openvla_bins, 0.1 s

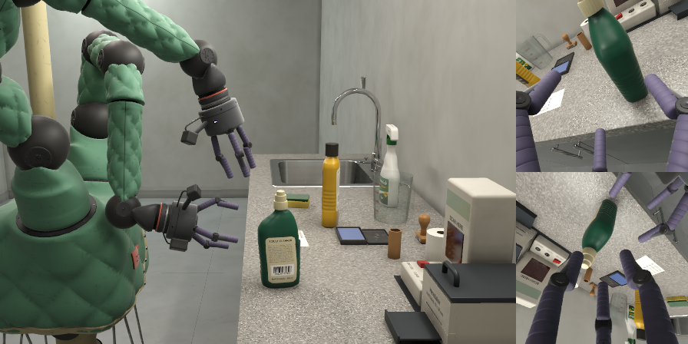R -34 -7 1119, 35 90 25, -91 26 33, 48. L -53 131 1179, 96 20 21, 16 24 -96, 96. Camera 507, -1 -98 -22

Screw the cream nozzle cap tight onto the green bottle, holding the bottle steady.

128 128 128 128 128 128 119 128 127 128 128 128 128 241
